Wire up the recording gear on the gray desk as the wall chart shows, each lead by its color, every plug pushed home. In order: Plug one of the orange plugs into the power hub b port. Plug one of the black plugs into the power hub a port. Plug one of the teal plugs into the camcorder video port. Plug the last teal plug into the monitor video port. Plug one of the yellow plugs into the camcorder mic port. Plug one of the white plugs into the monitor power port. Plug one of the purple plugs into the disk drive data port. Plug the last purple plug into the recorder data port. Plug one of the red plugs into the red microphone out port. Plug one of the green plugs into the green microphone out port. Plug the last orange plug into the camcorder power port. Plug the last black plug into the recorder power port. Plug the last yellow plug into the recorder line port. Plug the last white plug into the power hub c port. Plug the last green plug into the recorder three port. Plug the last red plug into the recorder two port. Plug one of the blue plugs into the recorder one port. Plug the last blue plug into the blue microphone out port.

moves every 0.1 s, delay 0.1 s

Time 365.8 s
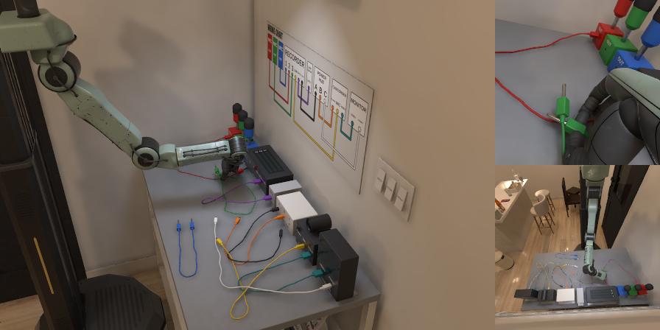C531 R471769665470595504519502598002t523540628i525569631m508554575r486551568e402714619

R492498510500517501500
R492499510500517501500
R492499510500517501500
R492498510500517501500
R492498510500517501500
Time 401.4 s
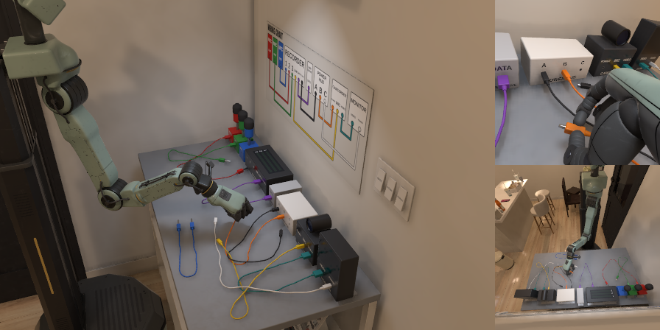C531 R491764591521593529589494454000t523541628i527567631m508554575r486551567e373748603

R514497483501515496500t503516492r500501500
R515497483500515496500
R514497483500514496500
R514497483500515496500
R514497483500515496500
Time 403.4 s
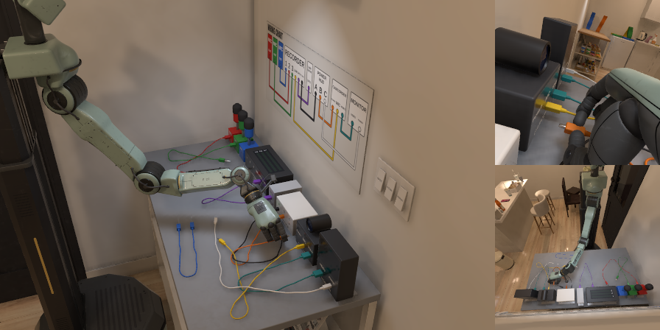C531 R529766557542589483519473405000t523541628i527567631m508554575r486552567e408730603

R509507502500500500500
R505505502
R502502501t504516492
hold
hold
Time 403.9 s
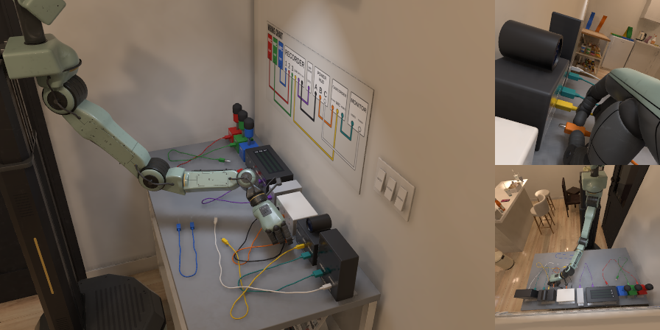C531 R532769557542589483518473405000t523541628i527567631m508554575r486552567e413726603

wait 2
R501500500
R502500500
R502500501500499500500
R503500501
R503499501500499500500
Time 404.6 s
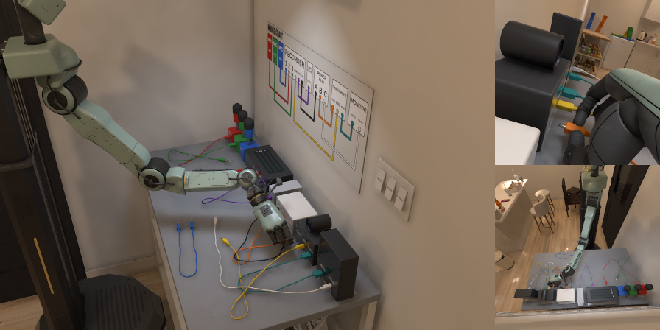C531 R533769558542589483519473406000t523541628i527567631m508554575r486552567e413726603

R503499501
R503499501500499500500
hold
R502499500
R502500500
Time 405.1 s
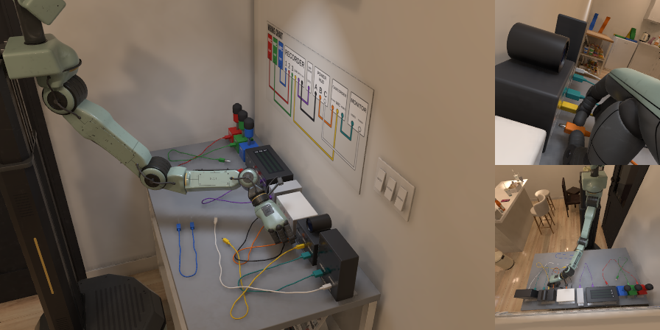C531 R534769558542589484521473406000t523541628i527567631m508554575r486552567e414725603

hold
R501501501
R502500501
R502499501
R502500501
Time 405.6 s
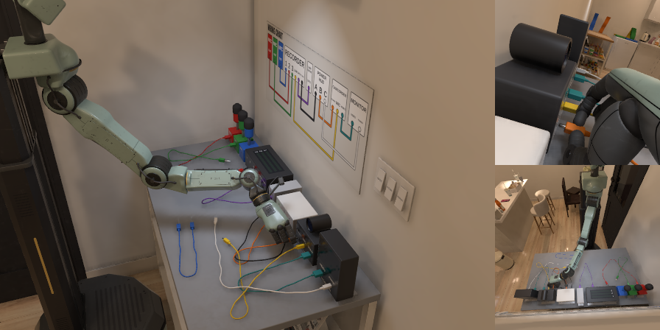C531 R535769558542589484520473406000t523541628i527567631m508554575r486552567e415724603

hold
R501499501
R502499501
R503500501
R503499501
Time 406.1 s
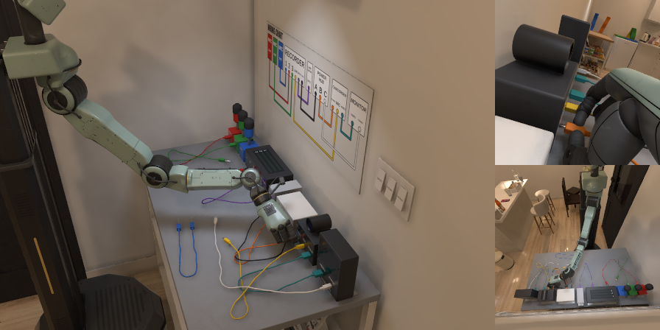C531 R536769559542589484520473406000t523541628i527567631m508554575r486552567e416723603

R503499501
R500500500
hold
hold
hold
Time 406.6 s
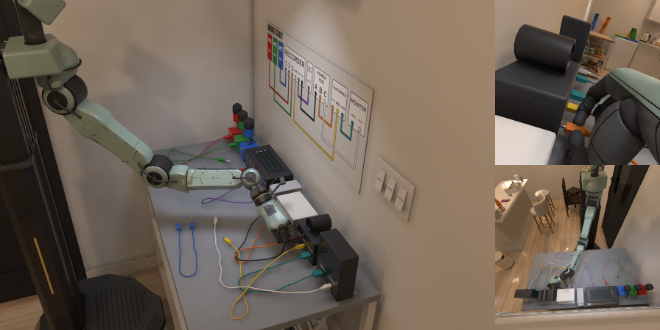C531 R537769559542589484521473406000t523541628i527567631m508554575r486552567e416723603

Rt505517492
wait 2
R501499500
R502499500
R503499501
R503499501
R504499501
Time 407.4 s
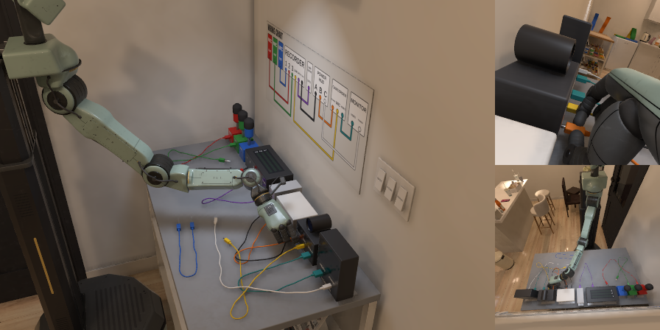C531 R537769559542589484521473406000t524541628i527567631m508554575r486552567e417723603

R504499501
R505499501
R505500502
R505500502
R506499502
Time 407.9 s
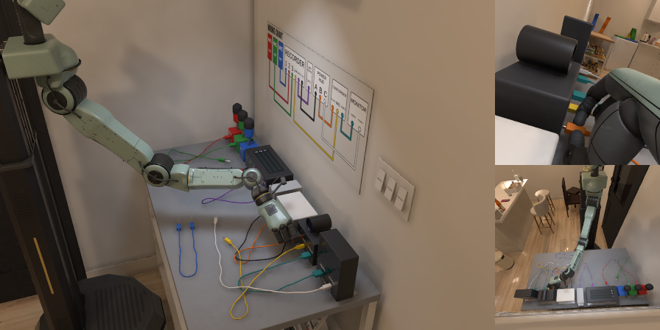C531 R537769559542589484521473406000t523542628i527567631m508554575r486552567e418722603

R506499502
R506500502
hold
R505499502
R506499502
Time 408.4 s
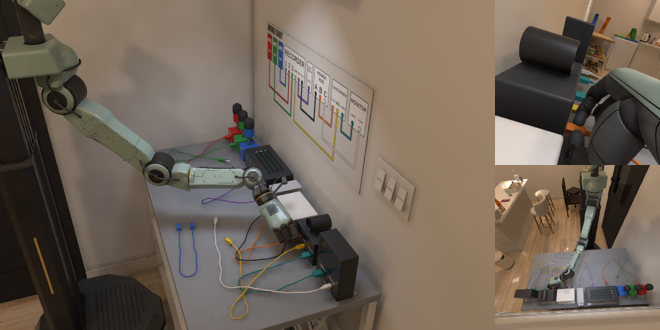C531 R538769559542589484520473406000t523541628i527567631m508554575r486552567e418721603

R507499502
R508500503
R501501500500500500500
Rt502516492
hold
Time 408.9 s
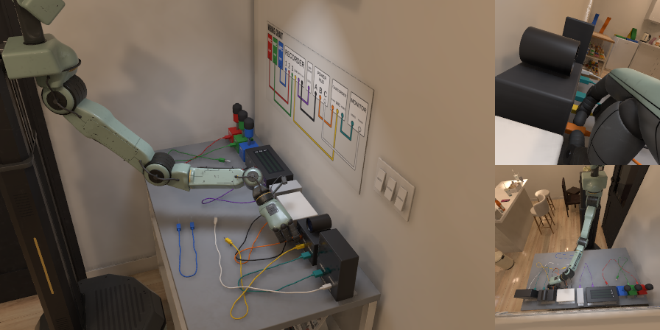C531 R538769559543589484521473406000t523542628i527567631m508554575r486552567e418721603

hold
hold
hold
R501499500
R500499500
hold
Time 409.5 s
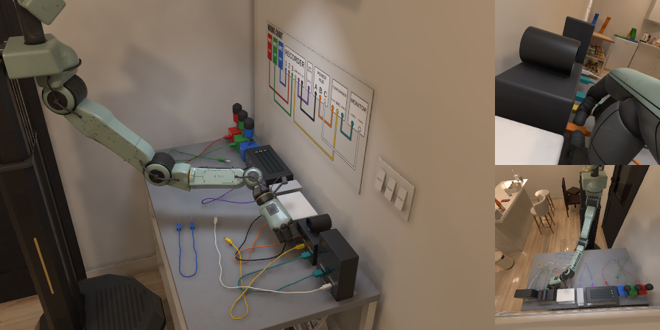C531 R538769559542589484520473406000t522542628i527567631m508554575r486552567e418721603

R499500500
hold
R498500499
hold
hold
hold
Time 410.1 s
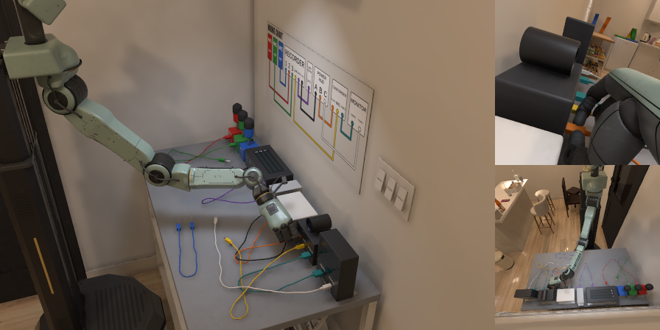C531 R538769559542589484521473406000t523542628i527567631m508554575r486552567e418722603

hold
hold
R500499500
hold
hold
hold
R500500500
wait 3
Rt501511495i500488493
Rt500503498i500496498
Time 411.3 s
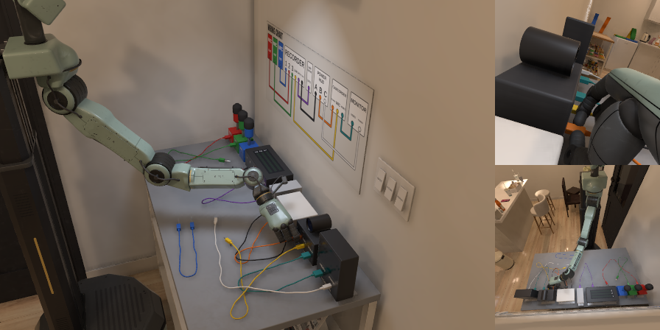C531 R538769559542589484520473406000t522542628i527567631m508554575r486552567e418721603

Rt501500500i501500500
Rt501499500
Ri501501500
Rt500499500i500501500
Rt500497499i500504499
Rt500493500i499510499m500499505r500498504
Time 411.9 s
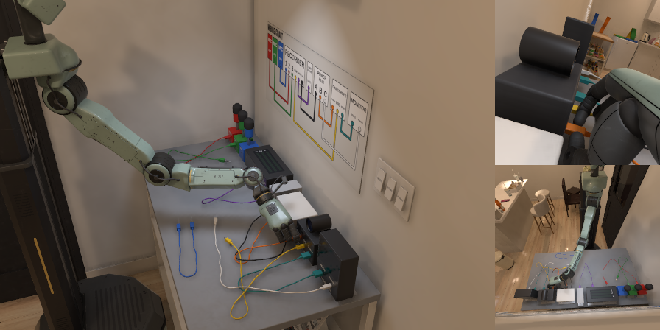C531 R538769559542589484520473406003t522539628i526568632m508554575r486552567e418721603

Ri498509499m500499507r500499506
Rt500497501i498505500m500500507r500499506
Rt500501501i498500500m500500507r500499507
Rt500503500m500499506r500499506
Rm500499505r500498505
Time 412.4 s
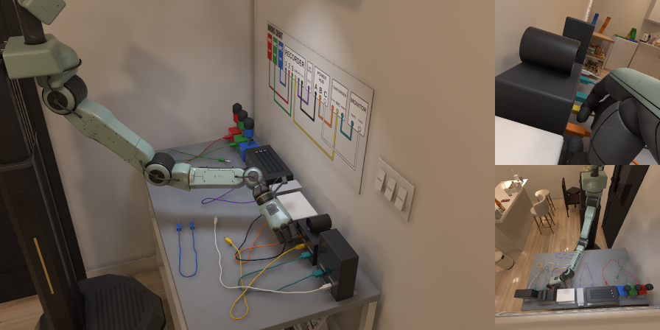C531 R538769559542589484520473406012t522534629i524577631m508553585r486550576e418721603

Rm500499503
hold
R499499500
R495496500
R490492500
R486485500
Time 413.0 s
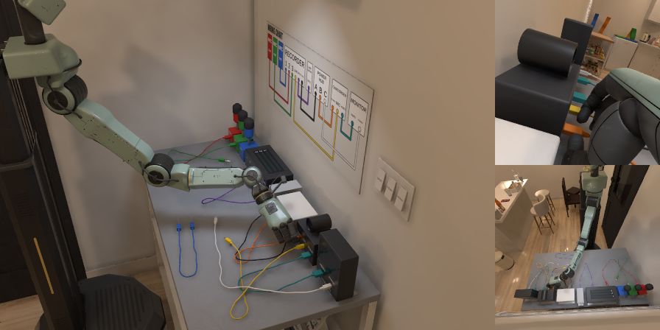C531 R537768559542589484520473406009t522536628i523577631m508552589r486548580e417722604

R484481502500498500500
R485485506501493502500
R487491508503487503500
R490496509503484503500
R492499510503484504500
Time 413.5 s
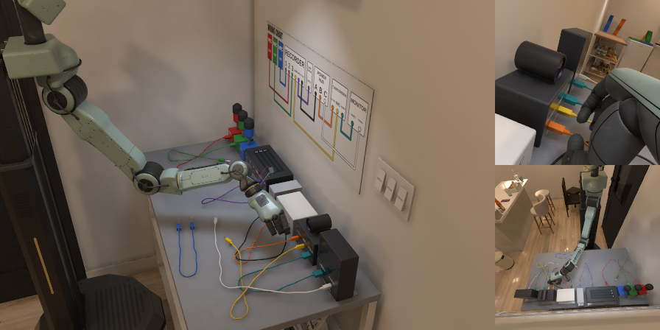C531 R529760563541591492534476409009t522536628i523577631m508552589r486548580e408731603

R493499511504483504500
R492498510504483503500
R492498510503483503500
R493499511503483503500
R494499511504484503500
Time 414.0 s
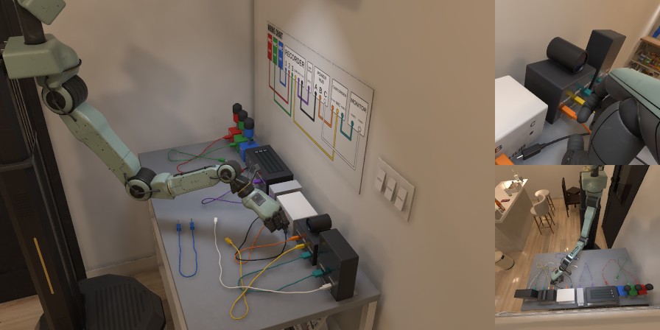C531 R524760570535593509563484424009t522536628i523577631m508552589r486548580e401735600

R494498511504484504500
R493498511504483504500
R493499511504483503500
R494499509504485503500
R495499508503488503500
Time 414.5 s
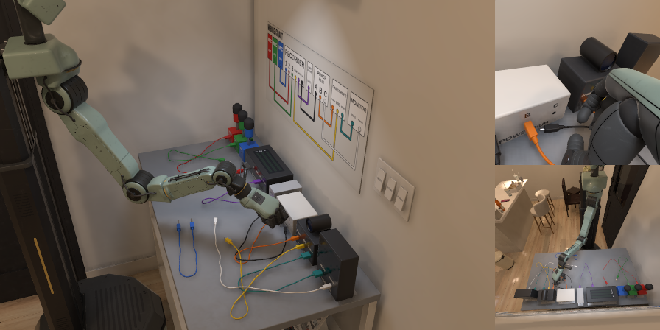C531 R520759577523594525584493447009t522536628i523577631m508552589r486548580e400735596

R497499506502491502500
R498500504502494501500
R499500501501498501500
hold
hold
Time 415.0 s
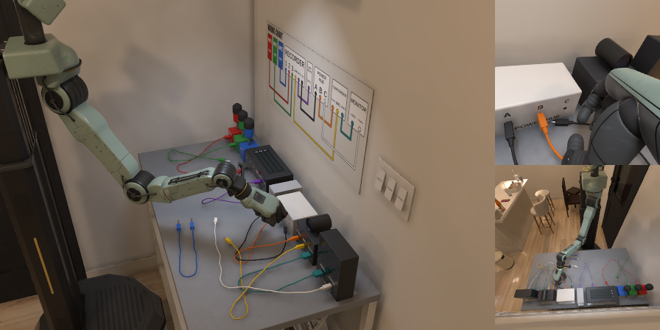C531 R518759579517594530590497457009t522536628i523577631m508552589r486548580e401734594

hold
Rt506503502i499505503m499500503
Rt532518503i498529510m499502520r500499510
Rt552538493i501558508m496540556r498513543
Rt550557476i505578488m497603548r494566563
Rt523564462i509559480m499624508r491616531
Rt495553463i510529483m502589476r493610490
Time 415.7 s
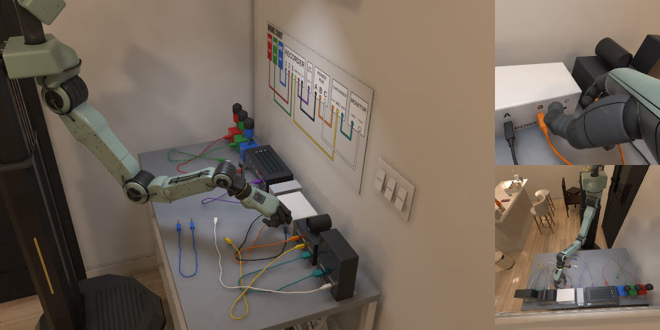C531 R518759579517594530590497457016t566561629i522622642m505570634r486551610e401734594

Rt486531478i504513490m502526485r498551481
Rt492510493i498505495m503515489r500512490
Rt497491508i492479515m504480508r501487509
Rt492473516i488443525m507425505r503444519
R503499500t479457515i489411521m509394467r507396494
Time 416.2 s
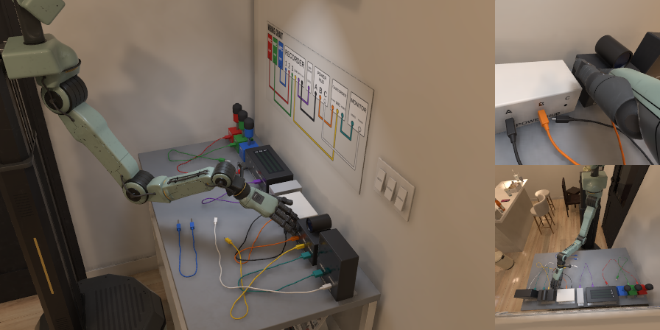C531 R517759580517594530590498456020t573622589i535659629m498663639r478665625e401734594

Rt465448502i497423507m505419446r508402450
Rt468458493i500457497m503466454r505445442
Rt478473493i500487497
Rt488490497i500497499m501498492r500498491
Rt490496494i500501500m500500494r500500494
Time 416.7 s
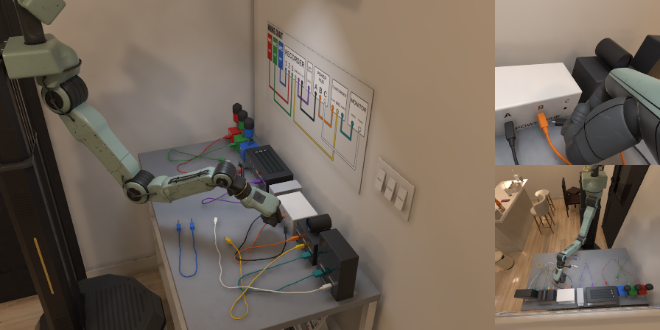C531 R518759579517594529590497457000t540561602i523557649m508553597r487549588e401734594

R501500499t497500496
R502500499499501499500t499500496
R503500498498502499500t499501498
R503501498497503499500t499502498
R504501498497503498500t499502498
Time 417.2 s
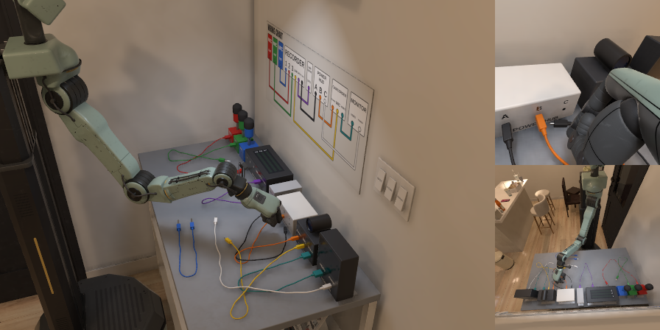C531 R519759579518594528590496456000t528551599i524556648m508553590r487548580e401734594

R504501498497503498500
R504500498497503499500
R504500498497503499500
R504501498497503499500
R504501498497503498500
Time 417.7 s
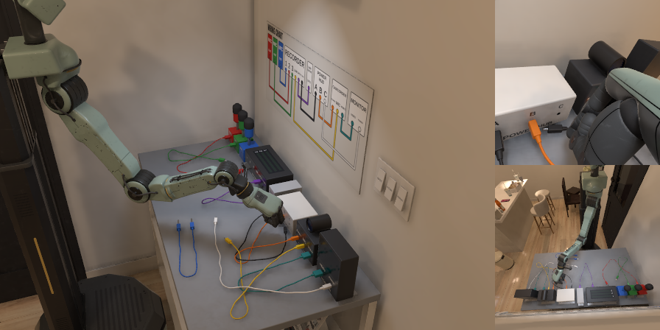C531 R522759577522595522587491451000t527551598i524556648m508553590r487548580e401734596

R504501498497503498500
R504501498497503499500
R504501498497503499500
R504501497497503499500
R504501498497503498500
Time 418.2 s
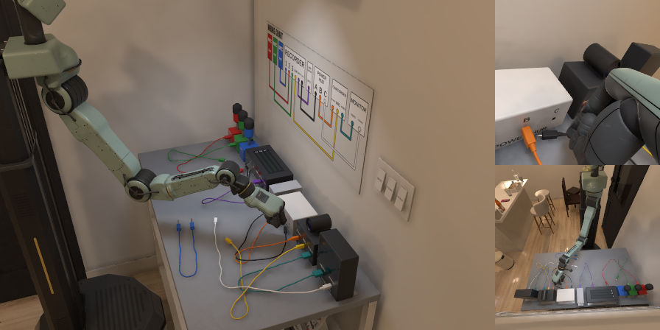C531 R524760576526596515583486447000t527551598i524556648m508553590r487548580e402734597

R505500498498503498500
R504501498497503499500
R504500498497503499500
R504501498497503498500
R505501498497503498500
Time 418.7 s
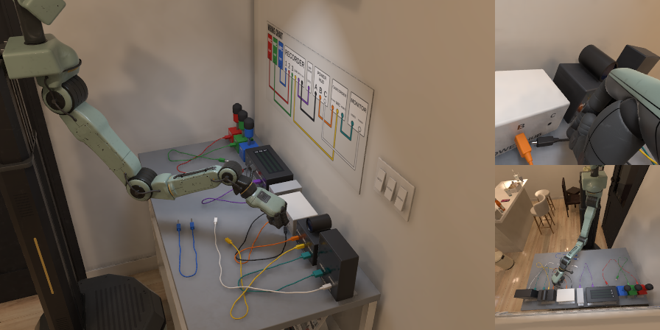C531 R527761574529595508580481443000t527551598i524556648m508553590r487548580e402734599

R504501498497503499500
R504500498497503499500
R504501498497503499500
R505501498497503498500
R505501498497503498500
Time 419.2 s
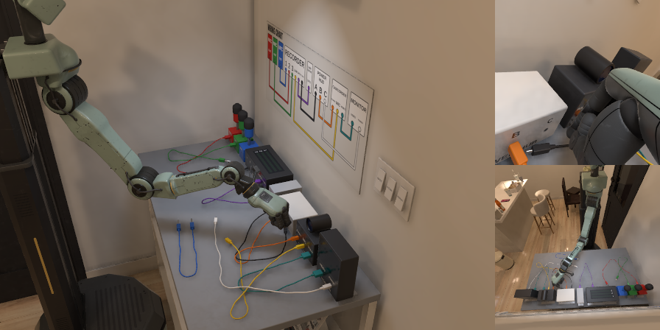C531 R529761572531595501576476439000t527551598i524556648m508553590r487548580e403734600

R504501498497503499500
R504501498497503499500
R504501498497503498500
R503503499
R502505499499501499500
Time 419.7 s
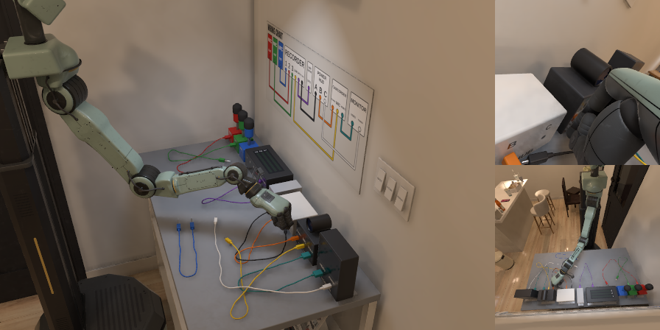C531 R532762571534594494572470437000t527551598i524556648m508553590r487548580e404733601

R502504499499501499500
R502505500499501500500
R501505500
R500506500
R500506500
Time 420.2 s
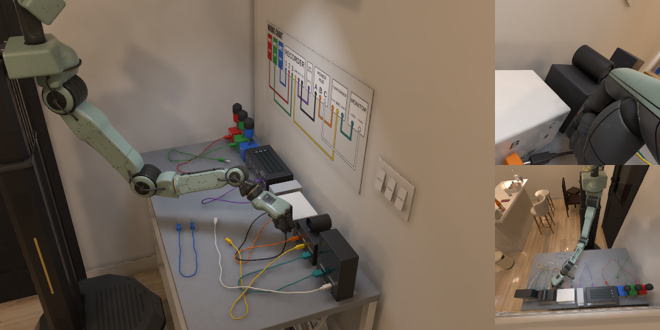C531 R533764570534594492570469436000t527551598i524556648m508553590r487548580e405733602

R500506499
R500505500
R500505500
R501505500
R501505500
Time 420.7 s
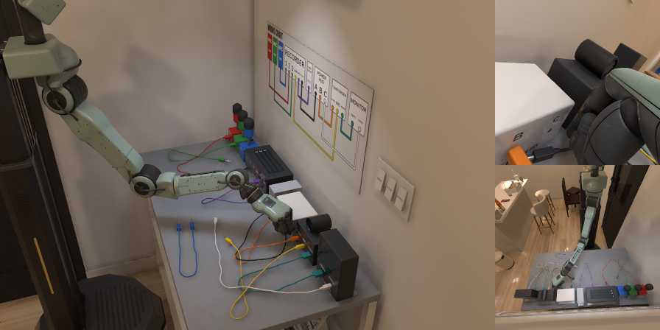C531 R533768570534594492570469436000t527551598i524556648m508553590r487548580e405733602

R500505500
R500506500
R500506500
R501504500
R501504500
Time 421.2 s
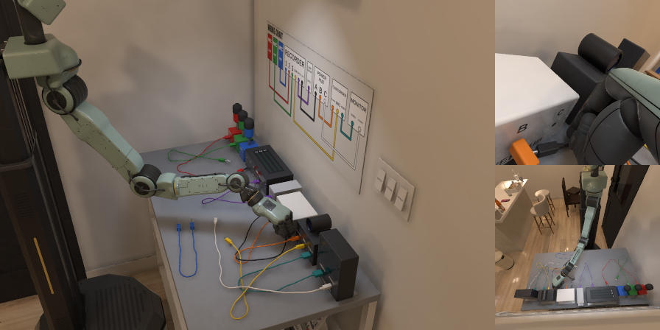C531 R534771570534594492570469436000t527551598i524556648m508553590r487548580e405733602

hold
hold
hold
R499500500
R498500500
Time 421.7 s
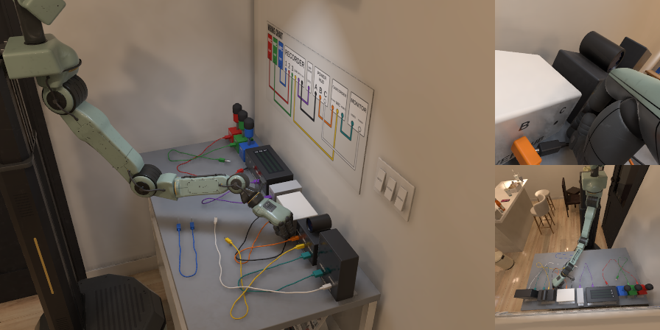C531 R534772570534594492570469436000t527551598i524556648m508553590r487548580e405733602

R497500500
R496500500
R495500500
R495500500
R494500500
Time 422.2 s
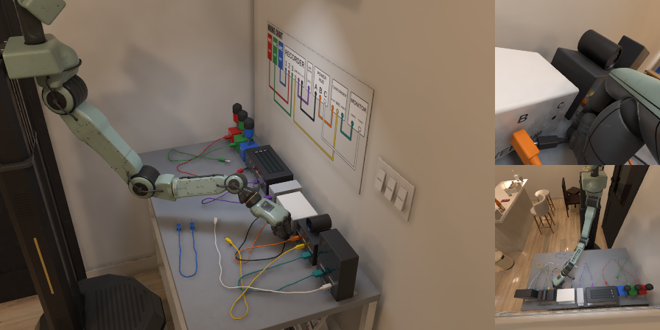C531 R532772570534594492570469436000t527551598i524556648m508553590r487548580e403734602

R494500501
R495500501
R495500500
R494500499500501500500
R494500499
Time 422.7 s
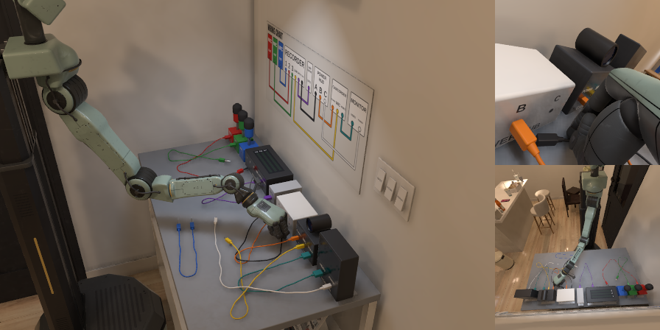C531 R529772570535594492570469436000t527551598i524556648m508553590r487548580e400736602

R494501499
R494501499
R495500499
R495500499
R495500499i499503501
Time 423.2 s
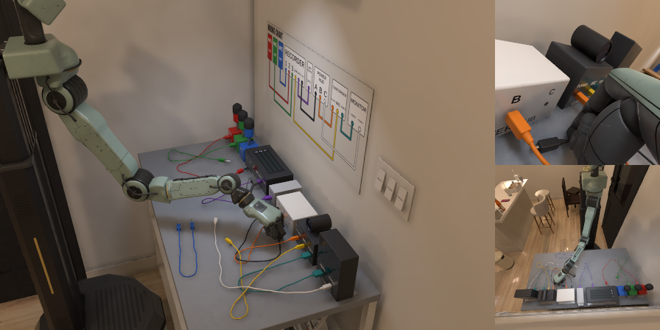C531 R526772570535593492570469435000t527551598i524556648m508553590r487548580e397738602

R494500499
R494500499i499504501
R495500499i500501500
R495500499
R495500498i500502501
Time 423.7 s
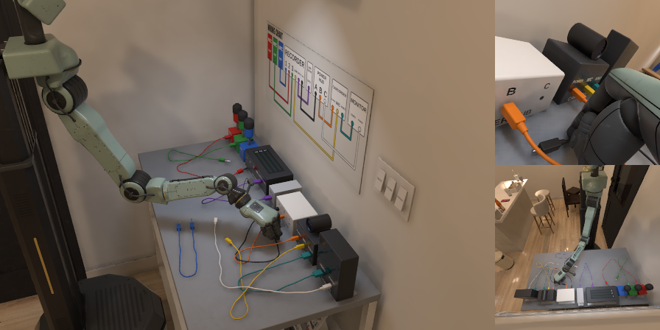C531 R523772569535593492570469435000t527552597i523557649m508553590r487548580e395739602

R495501498i500502501
R495500499
R495500499
R496500499
Ri500499500
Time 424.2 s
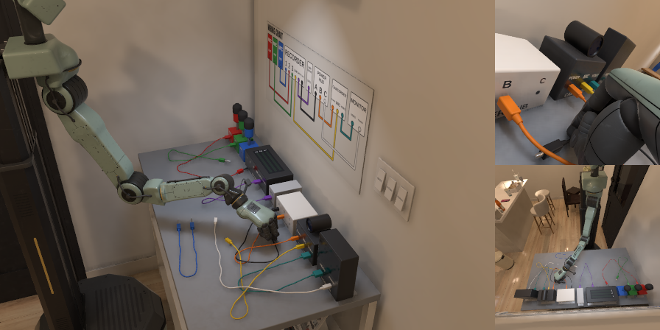C531 R520772568535593492570469435000t527553597i523559649m508553590r487548580e392741602

hold
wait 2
Ri499500500
hold
R502499501
R504496502
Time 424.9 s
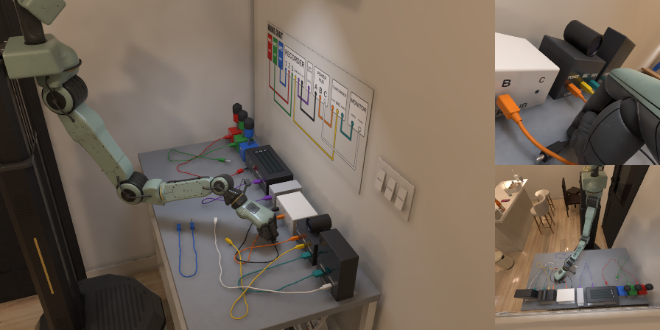C531 R520772568534594492570469435000t527553597i523558649m508553590r487548580e392741602

R505490502
R504485502
R503482501
R501481501500499500500
R500483501500497501500
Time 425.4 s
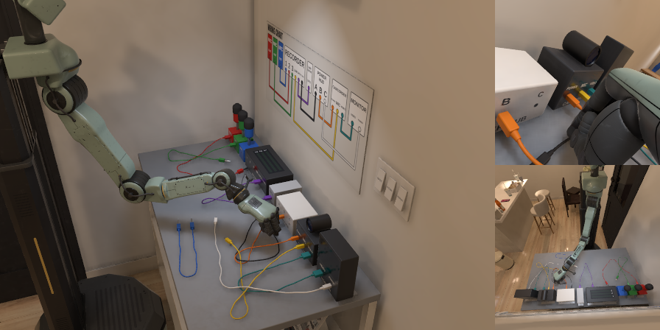C531 R522766569535593492570469435000t527553597i523558649m508553590r487548580e394739602

R500487501502493502500
R499493501503488503500
R498497500504485504500
R498498501504485504500
R498498502504485504500
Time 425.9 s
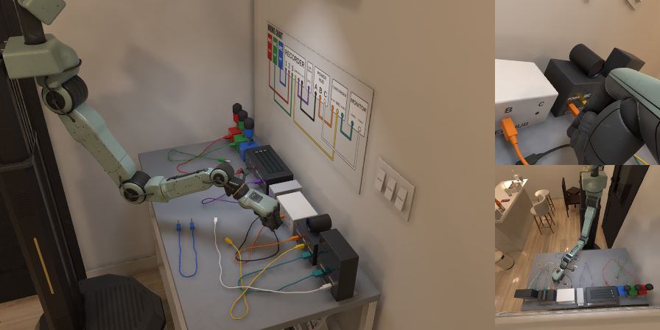C531 R521761570532595499579473445000t527553597i523558649m508553590r487548580e396738599

R498498502504484505500
R498498502505484505500
R498498501505484504500
R498499501504484504500
R498498502504485504500
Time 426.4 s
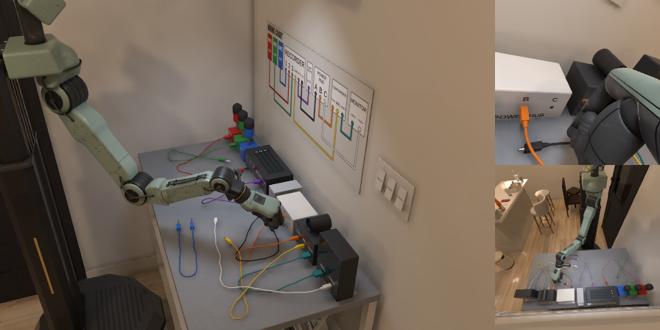C531 R519759572520597516595485473000t527553597i523558649m508553590r487548580e400735592

R498498502505485505500
R499498502505484505500
R499498502504484504500
R498499502504485504500
R498498502504486504500
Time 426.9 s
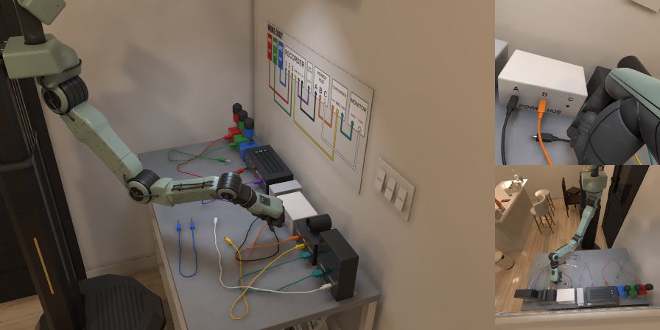C531 R518759574507596526600493499000t527553597i523558649m508553590r487548580e408727584

R499498503504487504500
R499498502503489503500
R499499501502493502500
R499500501501496502500
hold
